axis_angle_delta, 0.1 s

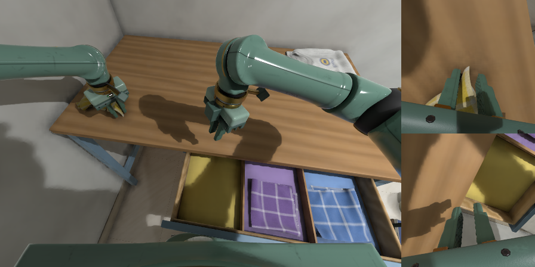R 421 -42 893, -9 15 -98, -88 -47 1, 18. L 565 298 816, 6 6 -100, -68 73 0, 24. Base. Head 0 57. Camera 173 0 1273, 54 0 -84, 0 -100 0

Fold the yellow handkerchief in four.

right position: 0.0 0.0 0.0
left position: 0.0 0.0 -1.0; rotation: 0.22 -0.96 0.19 0.2
base: 0.0 0.0 0.0
